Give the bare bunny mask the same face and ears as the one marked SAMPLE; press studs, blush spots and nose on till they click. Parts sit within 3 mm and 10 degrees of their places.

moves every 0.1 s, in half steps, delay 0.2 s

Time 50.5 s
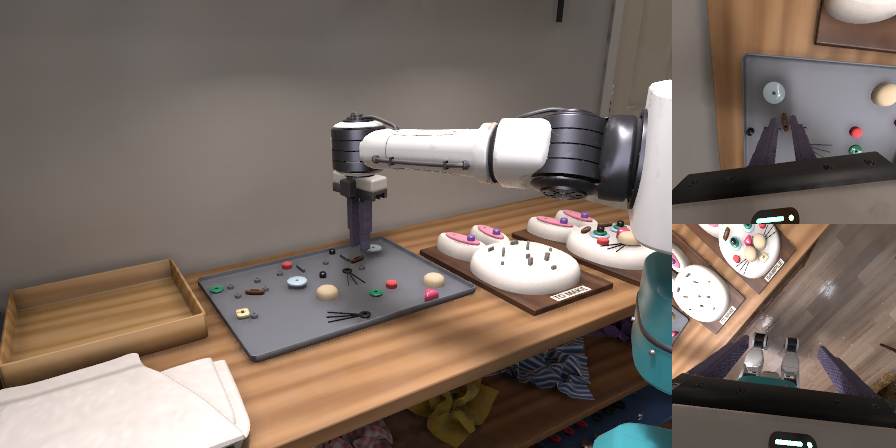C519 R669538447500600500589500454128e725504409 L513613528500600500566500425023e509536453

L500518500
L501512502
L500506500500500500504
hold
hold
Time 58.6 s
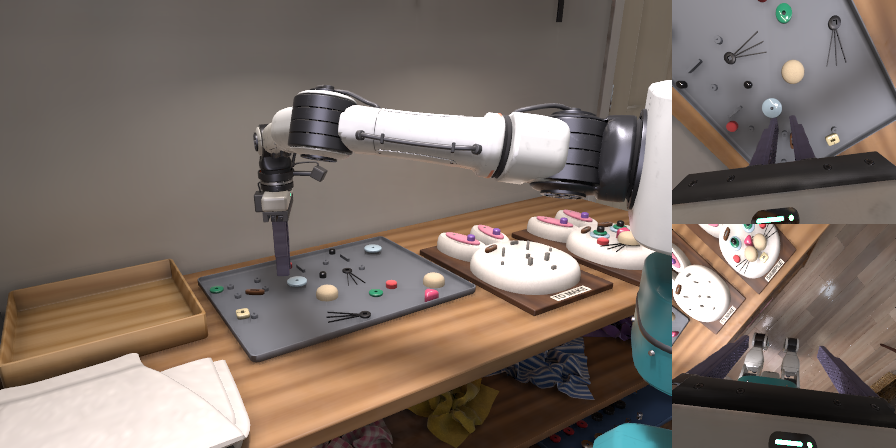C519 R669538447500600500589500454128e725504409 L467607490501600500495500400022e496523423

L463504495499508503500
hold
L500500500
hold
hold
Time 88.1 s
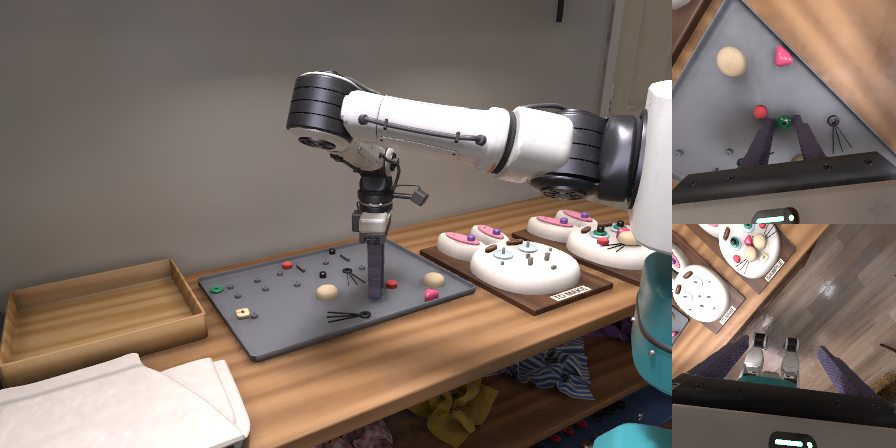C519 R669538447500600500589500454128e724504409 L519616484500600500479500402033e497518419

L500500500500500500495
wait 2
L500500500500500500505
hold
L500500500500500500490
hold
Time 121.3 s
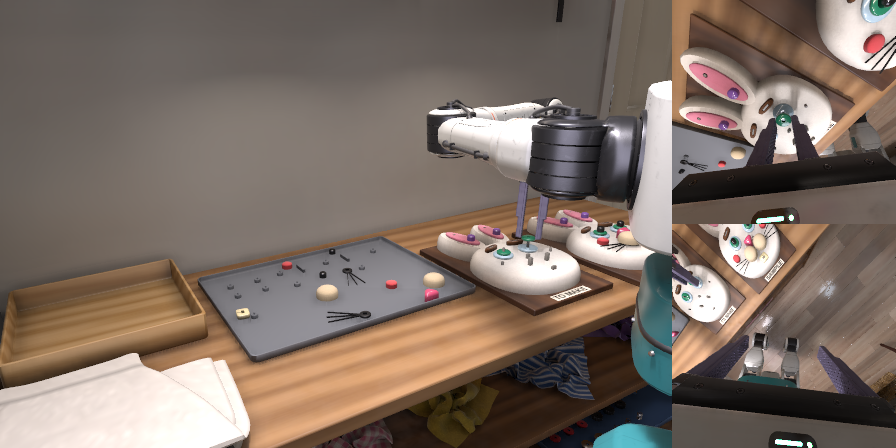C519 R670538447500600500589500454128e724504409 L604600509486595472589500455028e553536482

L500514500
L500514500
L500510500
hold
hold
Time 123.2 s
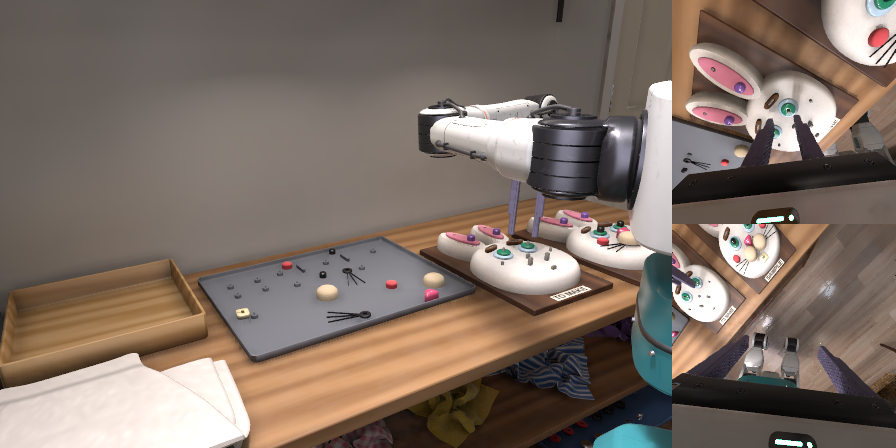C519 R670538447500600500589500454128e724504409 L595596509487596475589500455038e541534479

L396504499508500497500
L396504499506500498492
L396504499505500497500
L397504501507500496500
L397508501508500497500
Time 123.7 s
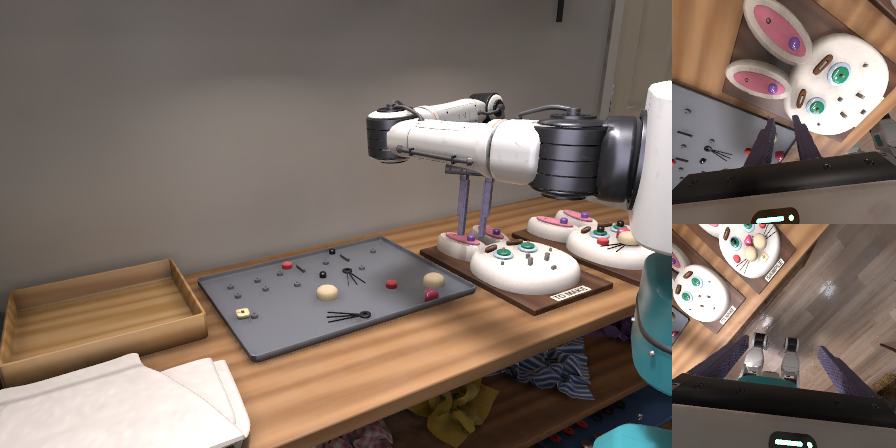C519 R669538447500600500589500454128e724504409 L567597508491598482589500454032e519534464

L398512498506500498500
L398516498508500497500
L397518501508498497497
L397518501508498497507
L399518500508500497500
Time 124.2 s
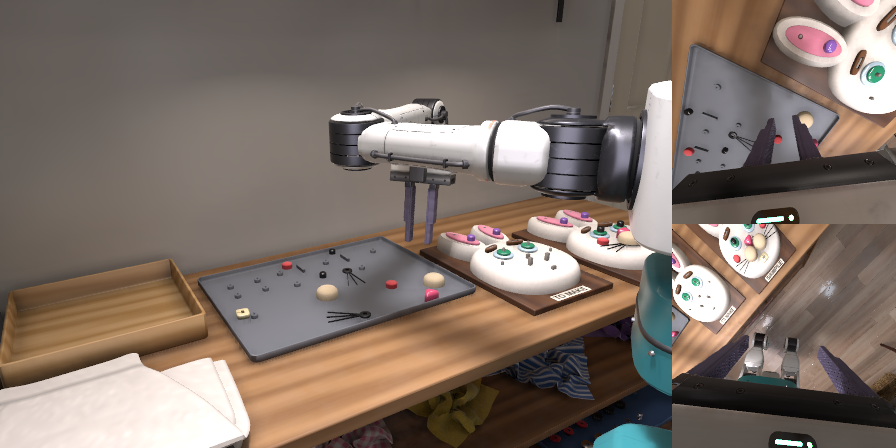C519 R669538447500600500589500454128e724504409 L535600508495599490589500455032e506532447

L399518500508500497500
L398518498508500497506
L398518498508500497500e484500465
L402516500508500497500e488502474
L416514500506500498500e492502481
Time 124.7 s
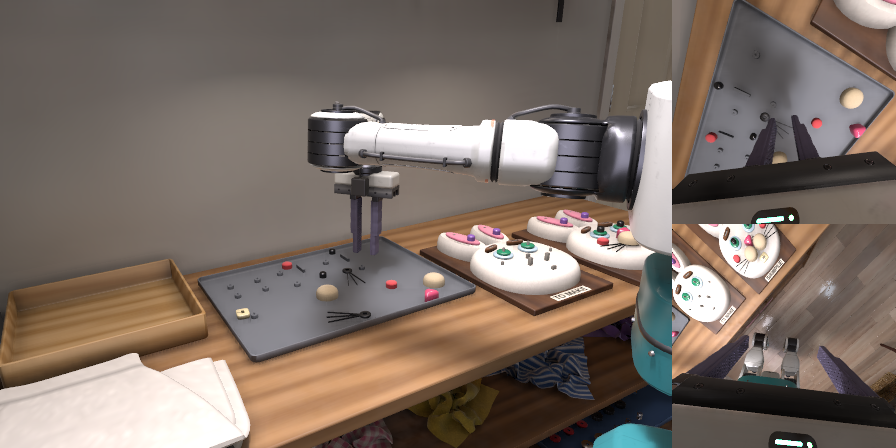C519 R670538447500600500589500454128e724504409 L510605507498600496589500455029e500530435

L435510500506500498500
L464506500
hold
hold
hold
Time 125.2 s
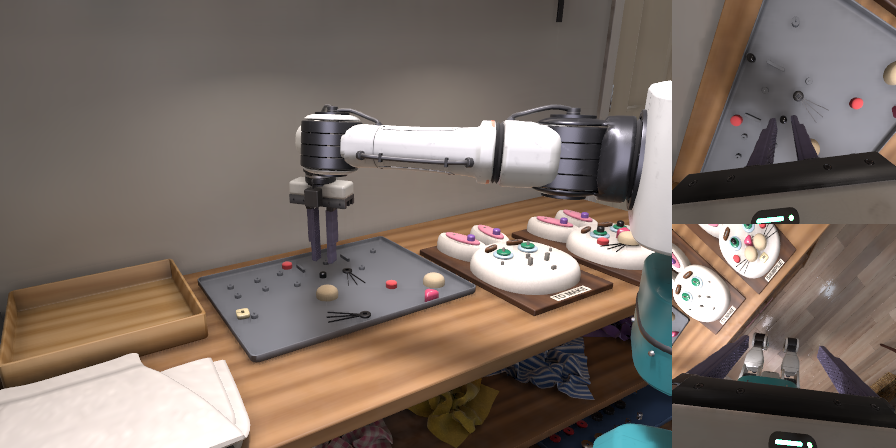C519 R669538447500600500589500454128e724504409 L492608507501600500589499455027e499531433

L498516497
L496532493
L497534495
L499528498500500500493
L500520500
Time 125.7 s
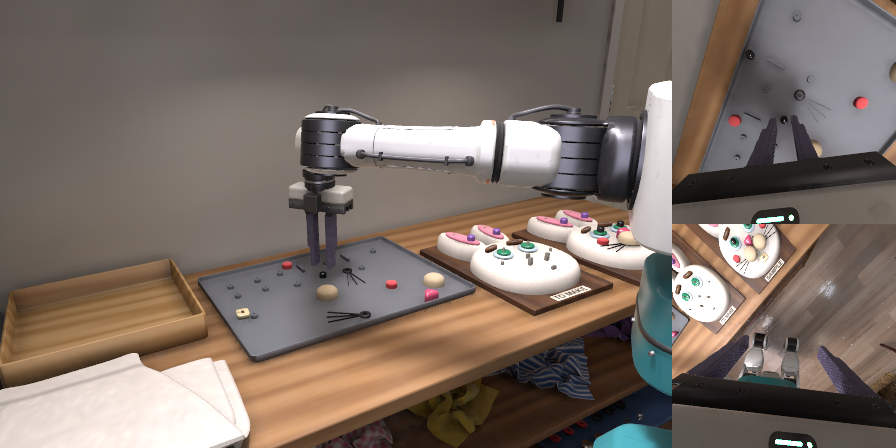C519 R669538447500600500589500454128e724504409 L492613506500600500589500455027e499531433

L500512500
hold
hold
L500500500500500500495
hold
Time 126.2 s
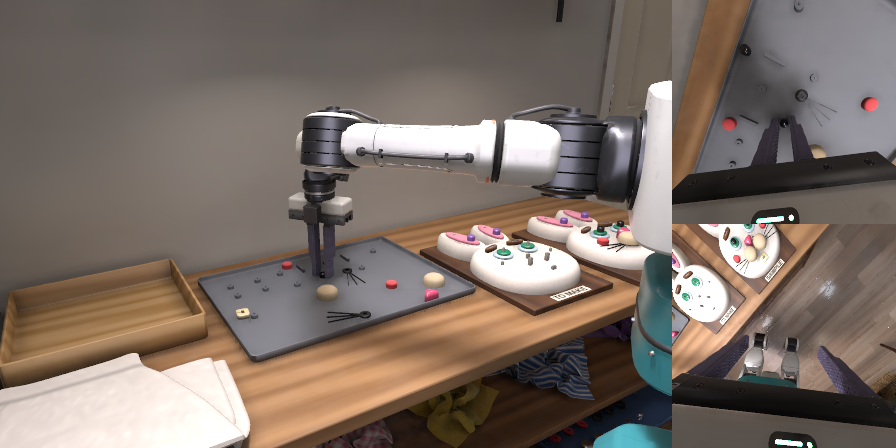C519 R670538447500600500589500454128e724504409 L492616506500600500589500455020e499531434

L500500500500500500492
hold
hold
hold
L500474500
L507448500
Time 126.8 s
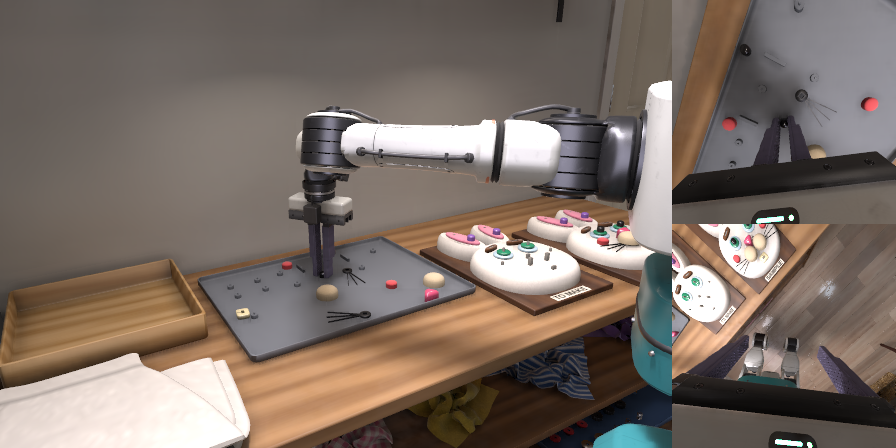C519 R669538447500600500589500454128e724504409 L492616506500600500589500455015e499531434

L538444496
L572452496
L590466495
L599480494e500508507
L604488494
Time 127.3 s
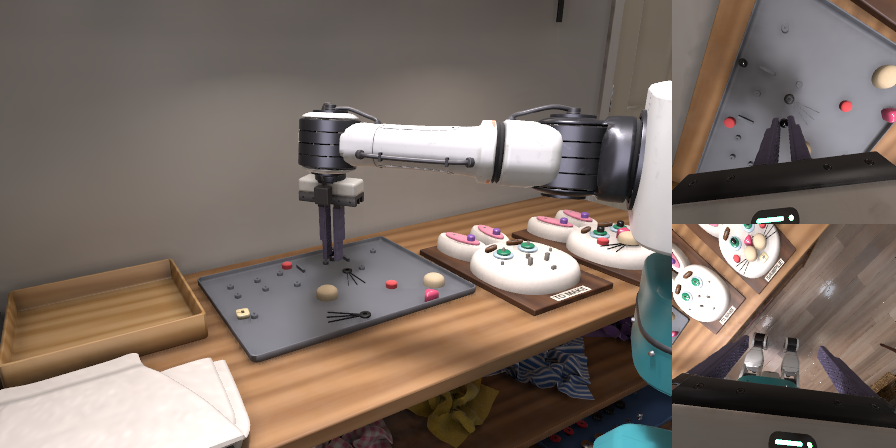C519 R669538447500600500589500454128e724504409 L503604506500600501589501455015e498529431

L603488496
L602488495
L604486494
L604488494
L602488495
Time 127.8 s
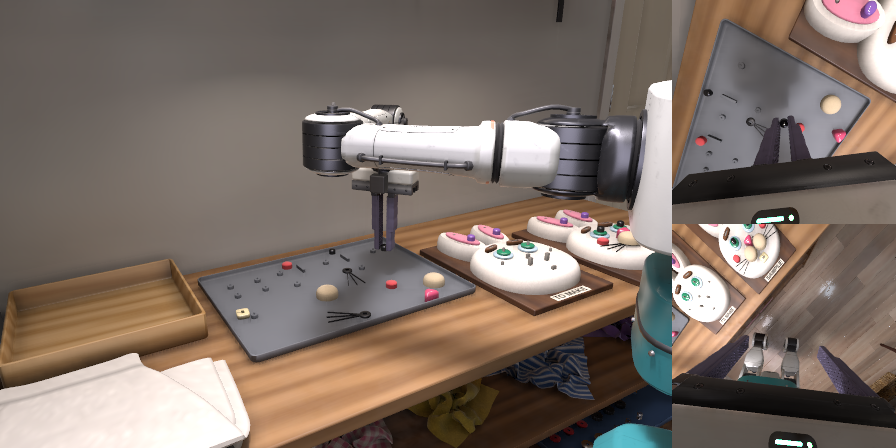C519 R670538447500600500589500454128e724504409 L531600505500600501589501455015e500531437

L602488495
L604490494
L604498494
L602502495
L603504496
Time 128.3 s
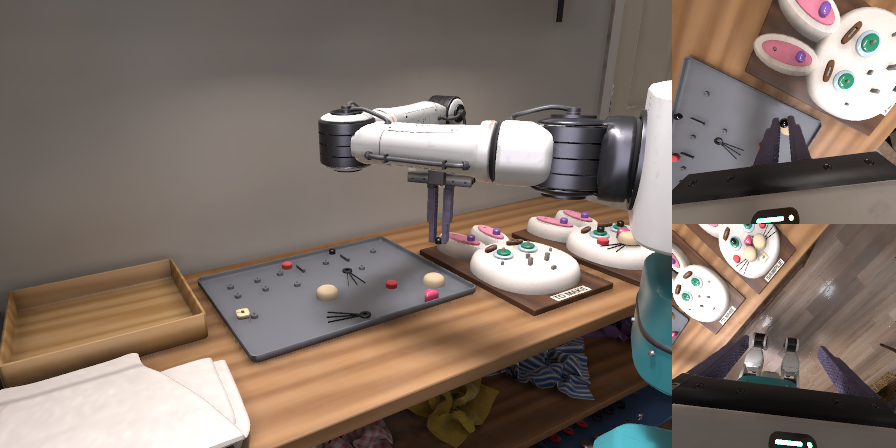C519 R670538447500600500589500454128e724504409 L562597503500600500589500455015e508533451

L600506496e553502561
L586506496
L565502497
L534502497
L509502499
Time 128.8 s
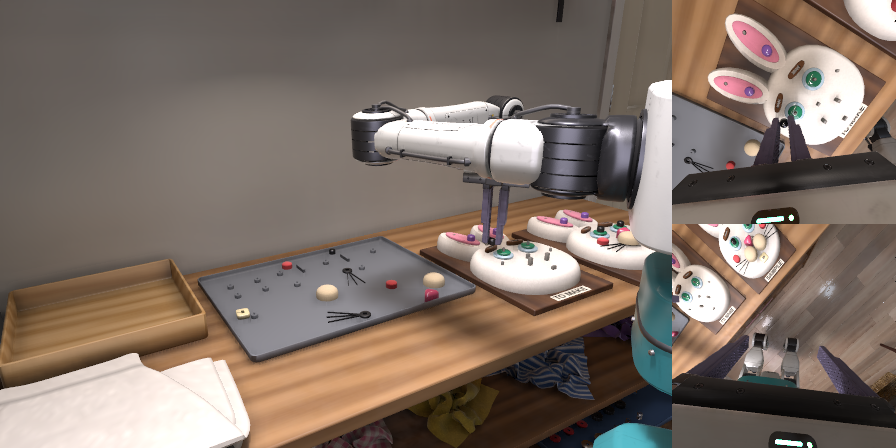C519 R670538447500600500589500454128e724504409 L586598502500600500589500455015e521534466

hold
L500500500
hold
L500502500
L498504501
L498508501
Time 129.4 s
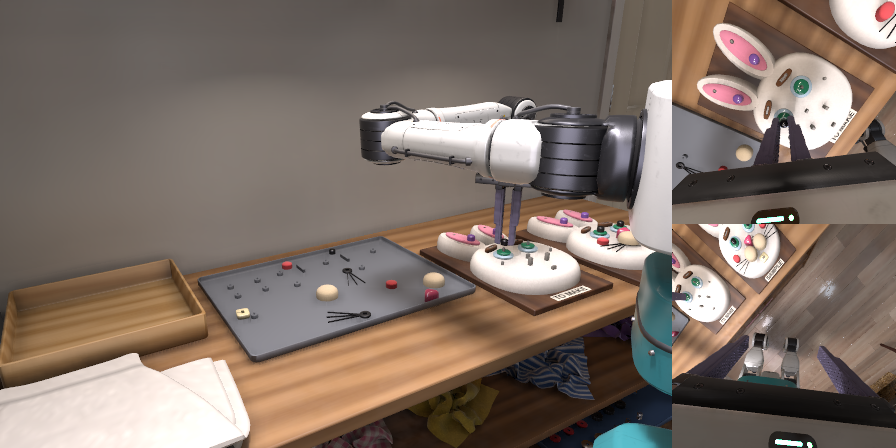C519 R670538447500600500589500454128e725504409 L588598502500600500589500455015e522534466

L500510500
L500512500
L500514500
L500516500
L500514500
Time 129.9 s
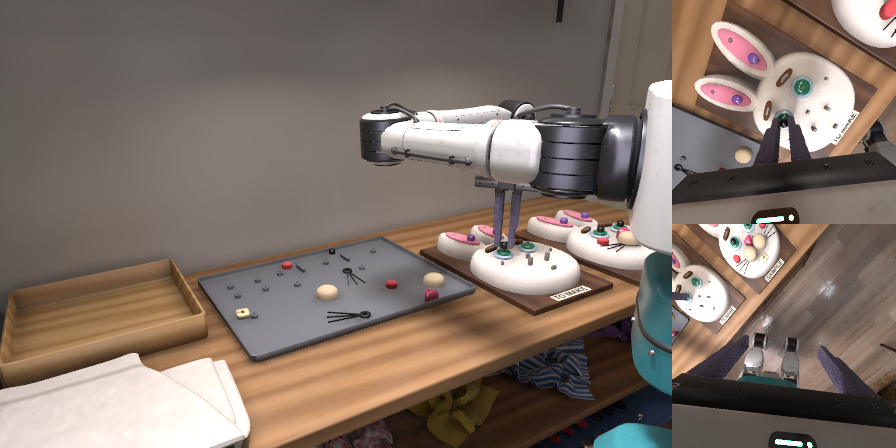C519 R670538447500600500589500454128e725504409 L588601502500600500589500455015e522535466

hold
hold
L500506500
L500502500500500500514
L500502500500500500509
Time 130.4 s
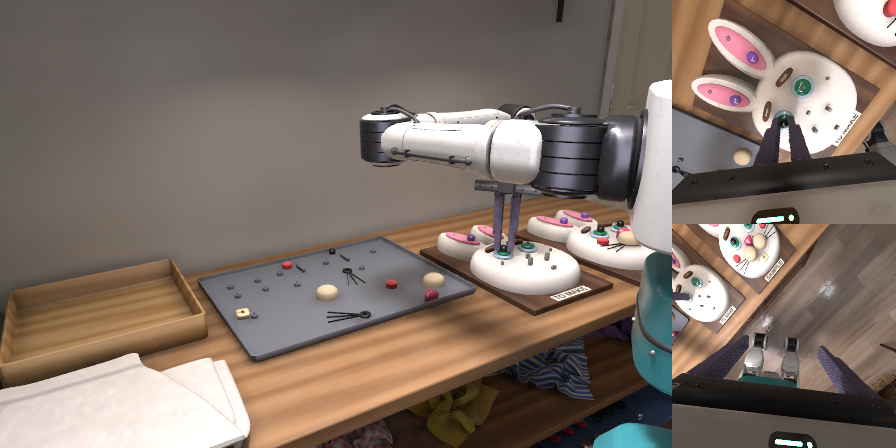C519 R669538447500600500589500454128e725504409 L588602502500600500589500455015e522535466

hold
hold
L501500502
hold
hold
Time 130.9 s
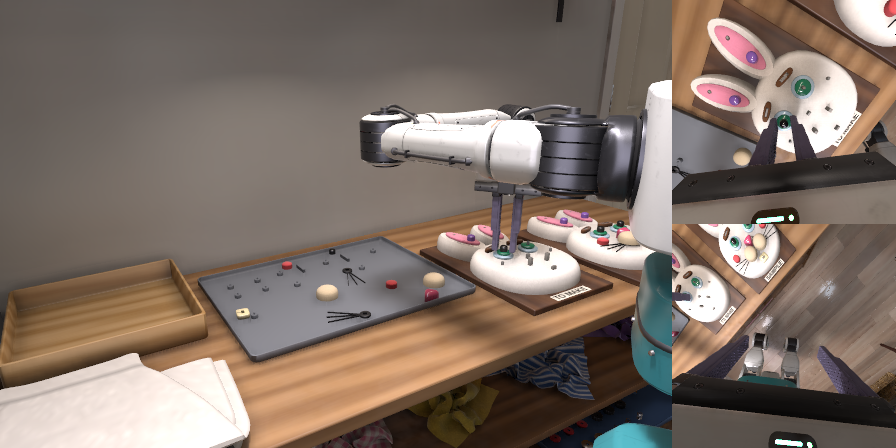C519 R670538447500600500589500454128e725504409 L588602502500600500589500455024e522535466

hold
L492478503500496500500
L481458508501492502500
L450464519501482502500
L423482532503476501500
L407496537503472501500
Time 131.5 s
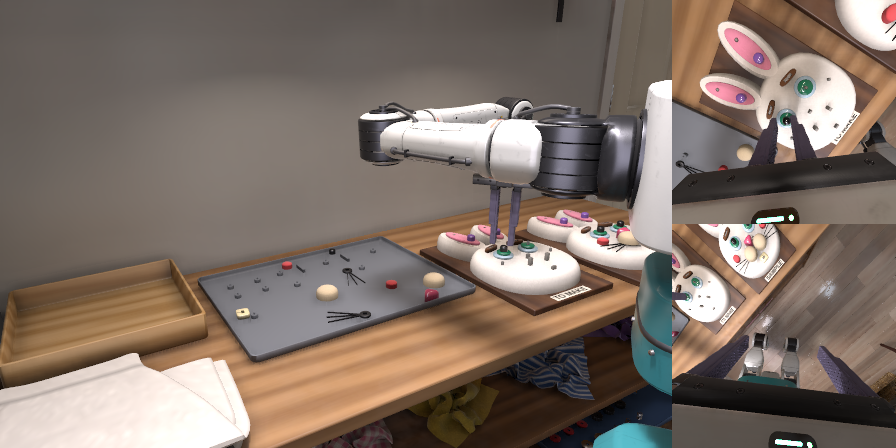C519 R670538447500600500589500454128e724504409 L585596503500600501591501459024e519534464

L406502539504472502500
L406504539504472502500
L407506537504472502500
L407508537504472502500
L407510540506474501500
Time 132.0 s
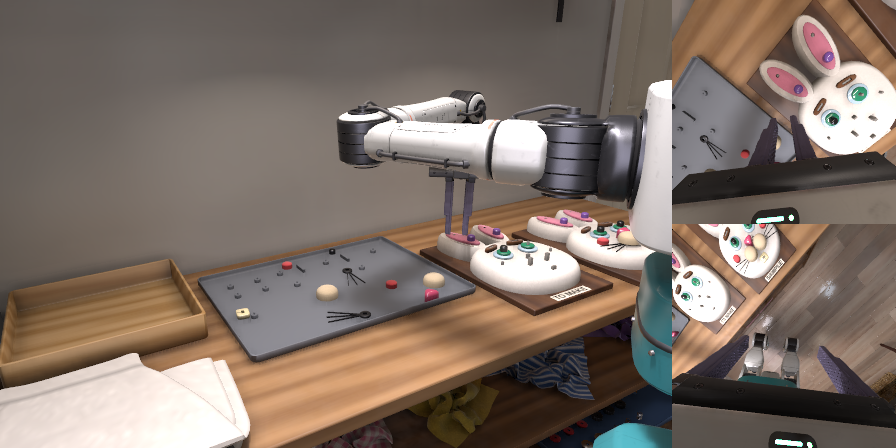C519 R670538447500600500589500454128e725504409 L560596513498600503599502485024e510533454

L407514540506472501500
L407518537504472499504
L409520536504472499500
L407520537506472501500
L407520537506472501500
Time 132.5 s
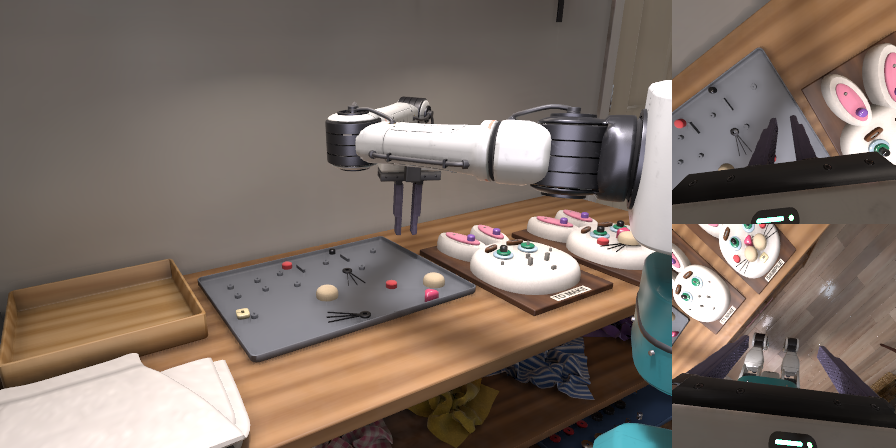C519 R669538447500600500589500454128e725504409 L534600524497600506599502512024e507533450

L410520538506474501504
L410520538506474501497
L413518539506474501500
L426516533506476501500
Re498500501 L444512525504482499507e517500522
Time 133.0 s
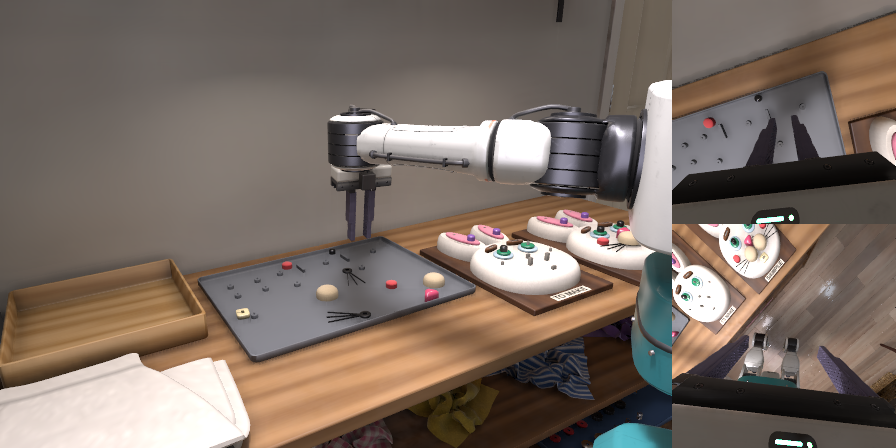C519 R669538447500600500589500454128e725504409 L508605534496599509593501537028e510534454

L468506514503492501500
hold
hold
hold
hold
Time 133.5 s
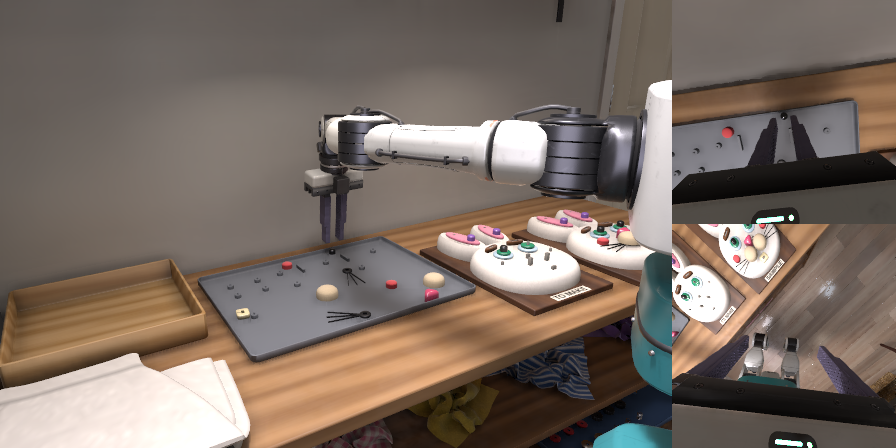C519 R670538447500600500589500454128e724504409 L498607538495599511588500547025e512534457

hold
L502518499
L502536496
L502538499
L499528503500498500494
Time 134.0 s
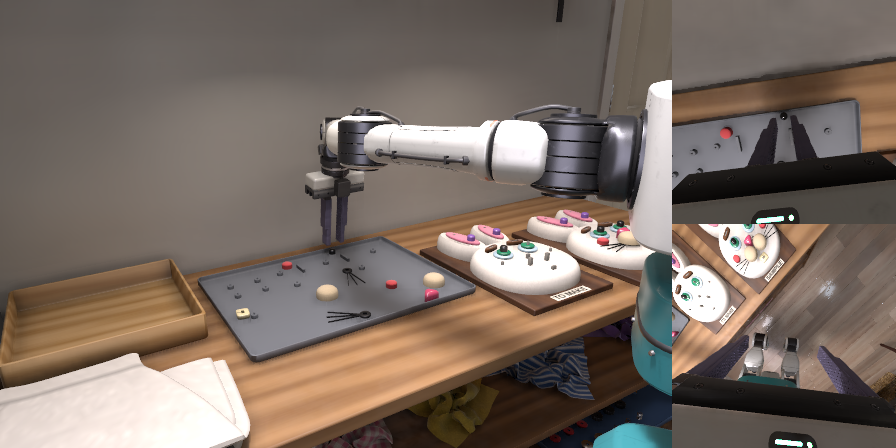C519 R669538447500600500589500454128e724504409 L498612538494599511588500547025e512535456

L499518503
L501510502
L500504500
hold
L500500500500502500496
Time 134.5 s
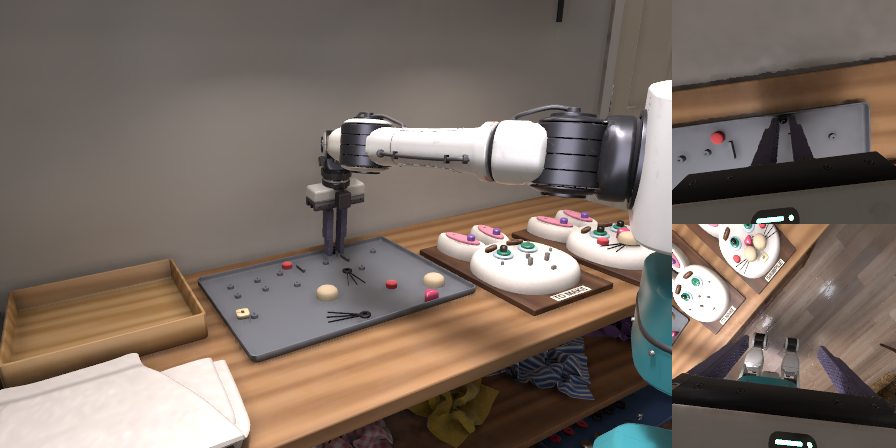C519 R669538447500600500589500454128e724504409 L498616538494599511588500548019e513536458

hold
hold
L499500498500498500492
hold
hold
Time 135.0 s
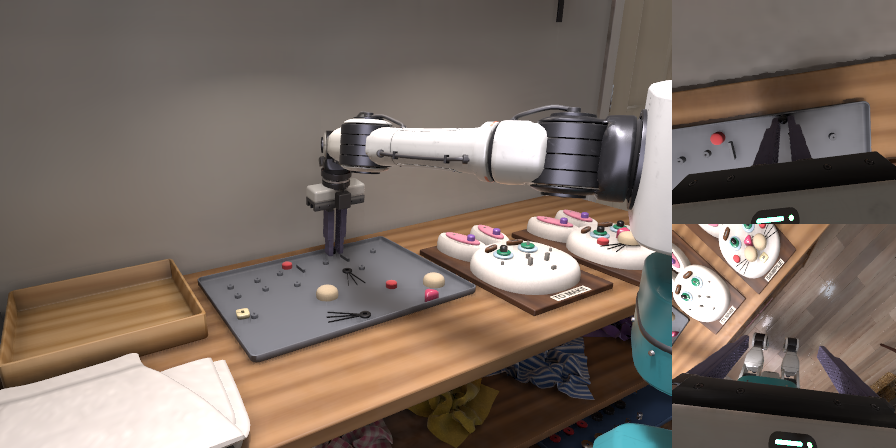C519 R670538447500600500589500454128e724504409 L498616538494599511588500547015e513536458

hold
L500474500
L506446498
L537438490
L570448482
L590462476
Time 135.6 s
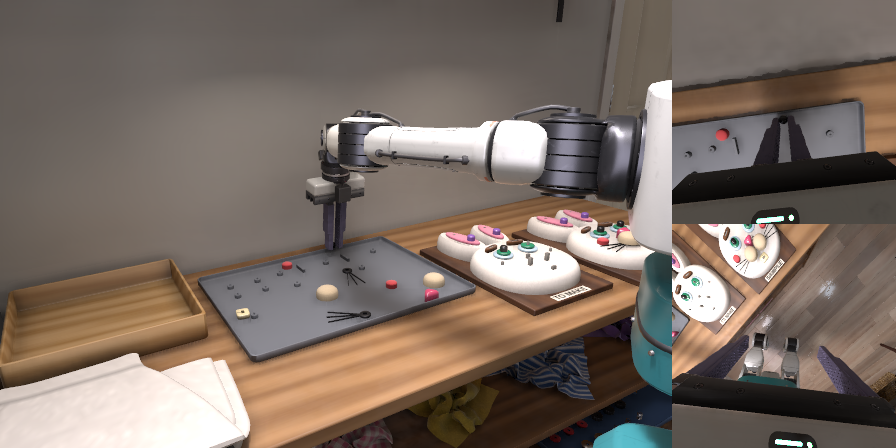C519 R669538447500600500589500454128e724504409 L501607537494599511588500548015e511534455

L598474471
L603480470
L603482470
L603482470
L604482472
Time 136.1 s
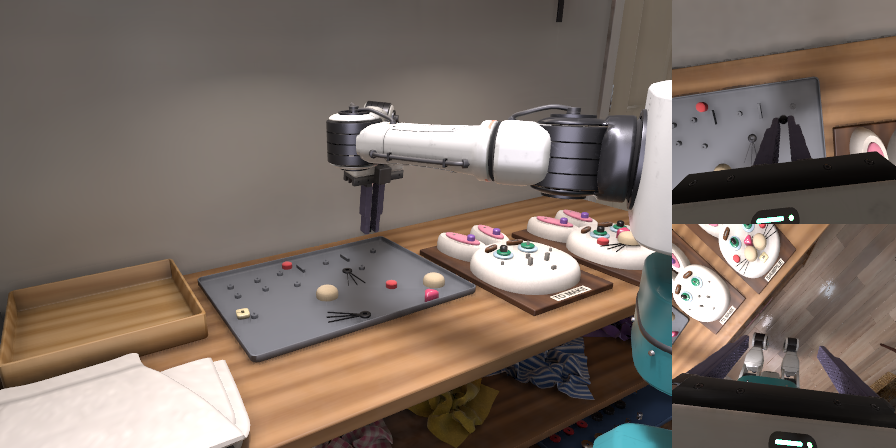C519 R669538447500600500589500454128e724504409 L525599530494599511588500548015e508533451

L605488471
L605492471
L603498470
L603502470e529498536
L604504472e535496542
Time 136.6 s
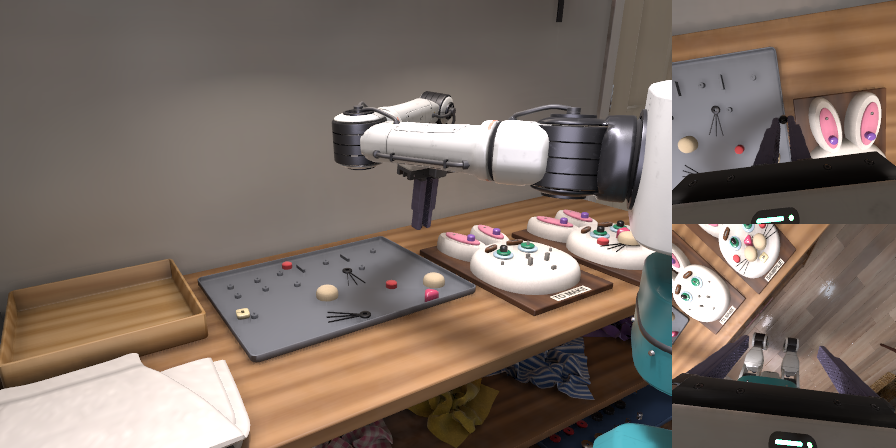C519 R669538447500600500589500454128e724504409 L554596523494599511588500548015e512533457

L604504472
L603504470
L601504471
L601504471
L599502473
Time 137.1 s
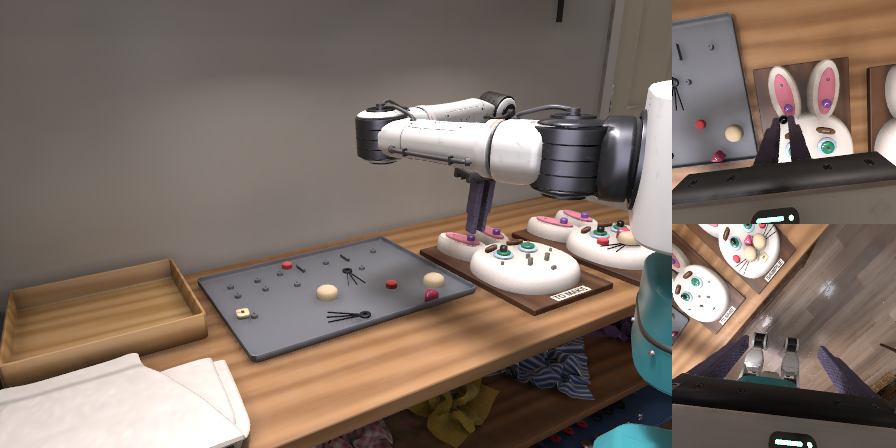C519 R669538447500600500589500454128e724504409 L582597515494599511588500548015e524534469

L585502477
L566502480
L536502488
hold
hold
